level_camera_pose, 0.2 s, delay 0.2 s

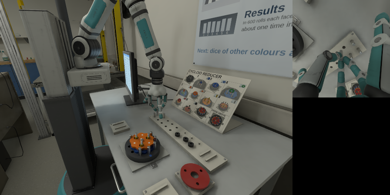R 54 339 681, 1 100 0, 92 -1 39, 6, tips 0 -11 146, 108 -35 134, 7 9 147, -7 9 146, -108 -35 134. Base. Camera 436, -1 37 93, 100 3 0
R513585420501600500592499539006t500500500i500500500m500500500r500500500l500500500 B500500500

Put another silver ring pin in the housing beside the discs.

R503582398500600500561500579000t500519487i491503507m489485488r510487489l511503508
